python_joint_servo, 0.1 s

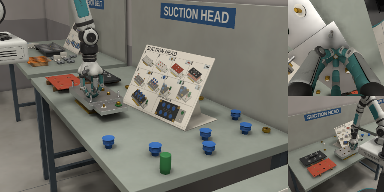R joints 7 35 131 0 14 -96, 428 -43 80, 0 0 -100, 1 100 0, 11, tips 0 -13 146, 12 -3 147, 7 11 147, -9 11 147, -14 -4 146. Torso joints 783. Base. Camera -127 -1330 526, 51 80 -31, 84 -54 0
arm.servo_j([0.118, 0.615, 2.287, -0.003, 0.237, -1.678])
arm.gripper.move(0.011)
arm.move_thumb(0.000, -0.013, 0.146)
arm.move_index(0.012, -0.003, 0.147)
arm.move_middle(0.007, 0.011, 0.147)
arm.move_ring(-0.009, 0.011, 0.147)
arm.move_little(-0.014, -0.004, 0.146)
torso.move(0.783)
base.move(0.000, 0.000, 0.000)

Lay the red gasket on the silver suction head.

arm.servo_j([0.117, 0.616, 2.288, -0.004, 0.235, -1.676])
arm.gripper.move(0.000)
arm.move_thumb(0.000, -0.006, 0.143)
arm.move_index(0.003, 0.000, 0.142)
arm.move_middle(0.002, 0.004, 0.142)
arm.move_ring(-0.003, 0.003, 0.142)
arm.move_little(-0.008, -0.003, 0.143)
